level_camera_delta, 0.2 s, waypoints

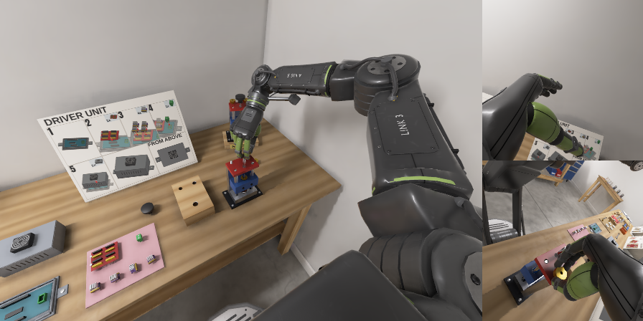R 21 403 434, -5 99 -10, -51 -11 -85, 15, tips 16 31 124, 24 60 125, 5 63 125, -10 43 56, -22 42 50. L -349 -26 155, 25 41 88, 83 37 -41, 96, tips 15 12 123, 21 -106 124, 4 -106 125, -13 -107 122, -28 -104 102. Base. Head -29 45. Camera 582, 0 71 70, 100 0 0

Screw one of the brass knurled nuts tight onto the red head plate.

R499501500501560501486t500526490i497487495m500487494r500500500l500500500 L500500500 B500500500
